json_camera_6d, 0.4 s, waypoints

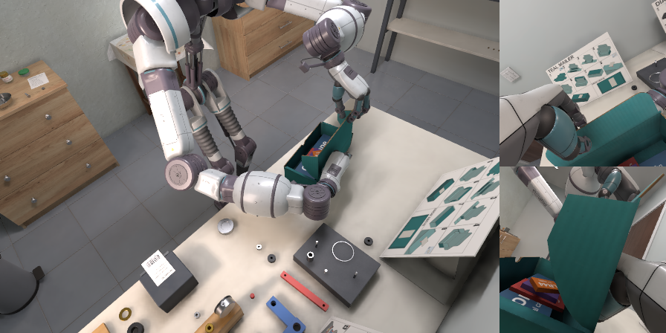R 323 -7 1074, 41 -1 91, 43 -88 -20, 0, tips 17 56 151, 28 62 154, 6 63 153. L 313 -165 952, 13 64 75, -79 -39 47, 8, tips 22 -43 153, 30 -72 155, 6 -72 155. Base. Camera 907, -10 -63 -77
{"right": {"position": [0.323, -0.007, 1.074], "rotation": [-0.804, -0.475, 0.357, 0.430, -0.880, -0.203], "gripper": 0.000, "thumb": [0.017, 0.056, 0.151], "index": [0.028, 0.062, 0.154], "middle": [0.006, 0.063, 0.153]}, "left": {"position": [0.313, -0.165, 0.952], "rotation": [-0.594, 0.658, -0.462, -0.794, -0.388, 0.467], "gripper": 0.008, "thumb": [0.022, -0.043, 0.153], "index": [0.030, -0.072, 0.155], "middle": [0.006, -0.072, 0.155]}, "base": [0.000, 0.000, 0.000]}

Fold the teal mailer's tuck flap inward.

{"right": {"position": [0.323, -0.007, 1.074], "rotation": [-0.803, -0.476, 0.359, 0.430, -0.880, -0.204], "gripper": 0.000, "thumb": [0.024, 0.076, 0.142], "index": [0.029, 0.047, 0.147], "middle": [0.007, 0.055, 0.149]}, "left": {"position": [0.307, -0.169, 0.955], "rotation": [-0.594, 0.659, -0.462, -0.716, -0.172, 0.676], "gripper": 0.000, "thumb": [0.021, -0.050, 0.153], "index": [0.030, -0.065, 0.155], "middle": [0.006, -0.066, 0.154]}, "base": [0.000, 0.000, 0.000]}
